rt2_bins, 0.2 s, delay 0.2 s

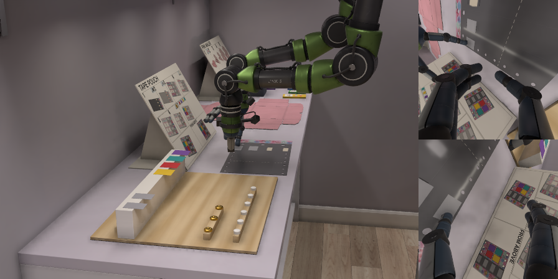R 581 9 67, 20 66 -72, 46 59 67, 126, tips 0 -75 146, 12 74 147, -12 74 147. L 507 139 75, 27 -62 -74, -30 67 -67, 22, tips 0 20 145, 12 -19 147, -12 -19 147. Base. Camera -82 1583 562, 40 -87 -29, -91 -41 -3

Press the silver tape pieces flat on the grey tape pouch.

0 127 134 135 128 128 128 0 128 128 128 128 128 128 128 128 128 121 179 129 115 117 166 209 128 128 128 128 128 128 128 128 128 128 128 128
